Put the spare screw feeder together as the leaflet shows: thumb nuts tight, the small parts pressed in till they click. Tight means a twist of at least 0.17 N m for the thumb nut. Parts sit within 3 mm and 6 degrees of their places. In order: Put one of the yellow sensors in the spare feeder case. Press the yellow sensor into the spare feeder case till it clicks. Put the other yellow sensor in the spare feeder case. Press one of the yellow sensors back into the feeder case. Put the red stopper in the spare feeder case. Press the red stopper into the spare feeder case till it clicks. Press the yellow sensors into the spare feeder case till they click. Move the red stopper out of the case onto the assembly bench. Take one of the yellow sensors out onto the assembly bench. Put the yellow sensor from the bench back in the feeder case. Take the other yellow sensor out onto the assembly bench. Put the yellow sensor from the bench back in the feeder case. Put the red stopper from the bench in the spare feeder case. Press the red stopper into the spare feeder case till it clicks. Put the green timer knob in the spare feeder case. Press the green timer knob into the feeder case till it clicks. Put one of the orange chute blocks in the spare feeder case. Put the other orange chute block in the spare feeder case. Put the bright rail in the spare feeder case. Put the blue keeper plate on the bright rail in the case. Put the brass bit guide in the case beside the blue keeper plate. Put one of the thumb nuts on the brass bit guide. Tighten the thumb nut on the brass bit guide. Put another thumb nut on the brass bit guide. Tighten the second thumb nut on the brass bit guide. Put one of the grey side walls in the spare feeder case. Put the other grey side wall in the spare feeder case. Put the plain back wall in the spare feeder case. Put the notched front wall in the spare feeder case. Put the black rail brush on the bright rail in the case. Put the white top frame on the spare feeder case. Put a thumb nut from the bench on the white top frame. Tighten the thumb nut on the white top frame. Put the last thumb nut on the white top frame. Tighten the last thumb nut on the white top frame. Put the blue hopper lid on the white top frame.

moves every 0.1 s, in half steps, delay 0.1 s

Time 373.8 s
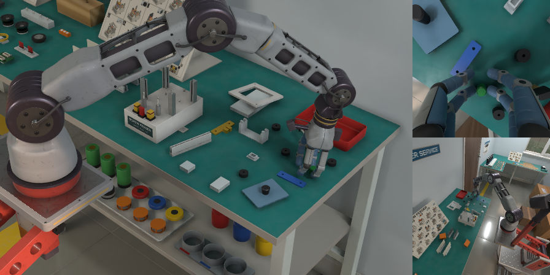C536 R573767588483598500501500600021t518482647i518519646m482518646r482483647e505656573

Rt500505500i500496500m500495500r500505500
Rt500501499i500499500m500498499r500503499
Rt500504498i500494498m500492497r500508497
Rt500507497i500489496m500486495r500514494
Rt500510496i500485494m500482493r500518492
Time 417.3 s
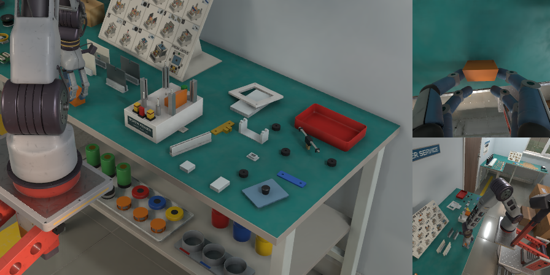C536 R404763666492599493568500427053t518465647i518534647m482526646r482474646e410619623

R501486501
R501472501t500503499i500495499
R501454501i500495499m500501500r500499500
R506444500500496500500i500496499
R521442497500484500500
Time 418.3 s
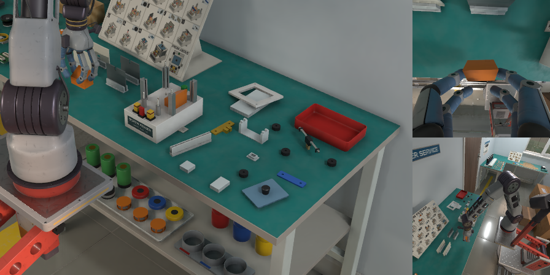C536 R414745665494599492584500445052t518466647i518533647m482524646r482476646e415609609

R547464489500464500500t500504499i500494499
R549464490500464500500t500504500i500495500m500503501r500497501
R548464491499464499500
R549462493499464499500i500495499
R549464493499464499500t500503499i500495499m500501500r500499500
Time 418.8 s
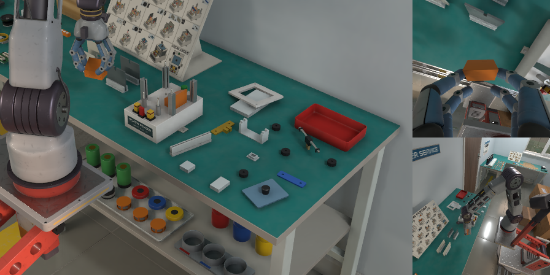C536 R427736662497599490596500474053t518466647i518534647m482526646r482474646e418606602

R549468493500464500500i500496499m500501500r500499500
R548480494500464500500
R547486496500464500500i500495499
R547490499500464500500t500505499i500492498m500498499r500502499
R545488497500464500500t500506499i500491498m500496499r500504499
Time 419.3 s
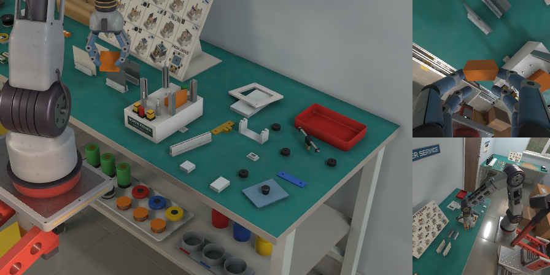C536 R439730660500599490600500505053t518465647i518534647m482527646r482473646e422604598

R545490497499464499500
R544492496499464499500
R545494497500464500500i500493499m500500501r500499500
R547492496500464500500t500505499i500494499m500502500
R547490499500464500500t500504500i500495500r500497501
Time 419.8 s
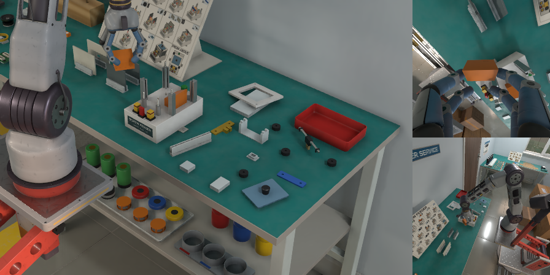C536 R450728659503599490593500536052t518465647i518533646m482524646r482476646e425604597

R544490499500464500500m500502500
R544490499500464500500t500503500m500502501
R544490496500464500500i500495499r500499500
R545490494500464500500r500499500
R548492491500468500500i500496499m500501500
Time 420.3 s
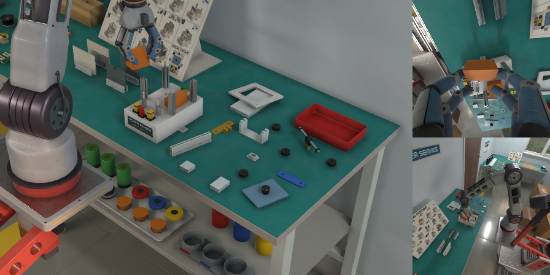C536 R461725658506599491578501563053t518465647i518534647m482526646r482474646e429604595

R553496485500474500500r500499500
R558506477500482500500
R560518468
R552534469i500495500
R531552480t500504499i500494499m500499499r500501499
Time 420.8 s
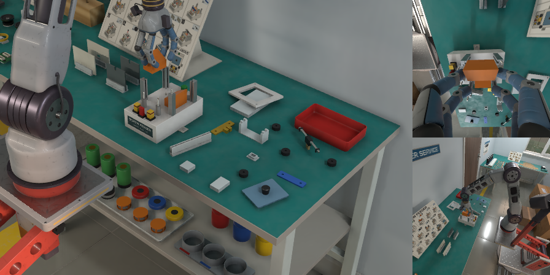C536 R475727653507599493566501575053t518465647i518534647m482527646r482473646e435605594

R509560492
R500550500m500499500r500501500
R500528500t500505500i500492499m500497500r500502500
R500512500t500507499i500489498m500495499r500505499
Ri500490498m500496499r500504499
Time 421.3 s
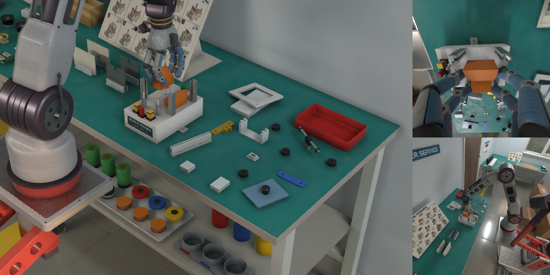C536 R478738651507599492566501575052t518466647i518534647m482525646r482475646e438608599

Rt500505499i500492499m500499500r500501500
Rt500504499i500494499m500502501r500498501
Ri500495499m500504501r500496501
Rt500503500
Ri500496499
Rm500502500r500498500
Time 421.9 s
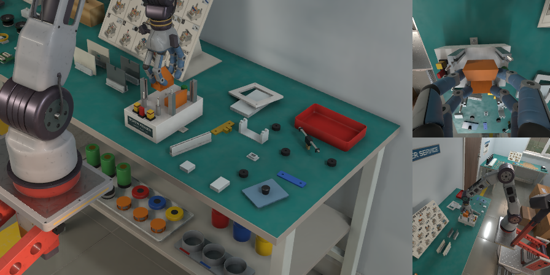C536 R478738651507599492566501575053t518465647i518534647m482526646r482474646e438608599

Rm500501500r500499500
hold
R500504500t500504499i500494499m500499500r500501500
R499510499500498500500
R497520500
R497530500501498499500
